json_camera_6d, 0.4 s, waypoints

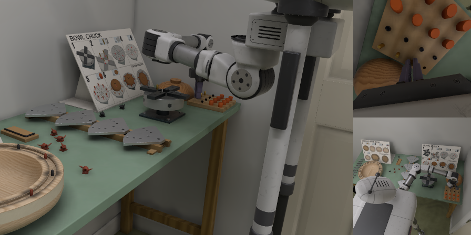R 90 -95 1657, -9 94 32, 31 33 -89, 7. Base. Camera 468, 8 -94 -32
{"arm": {"position": [0.090, -0.095, 1.657], "rotation": [0.947, -0.020, 0.321, 0.310, 0.329, -0.892], "gripper": 0.007}, "base": [0.000, 0.000, 0.000]}

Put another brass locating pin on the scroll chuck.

{"arm": {"position": [0.087, -0.164, 1.621], "rotation": [0.947, -0.019, 0.321, 0.310, 0.329, -0.892], "gripper": 0.000}, "base": [0.000, 0.000, 0.000]}
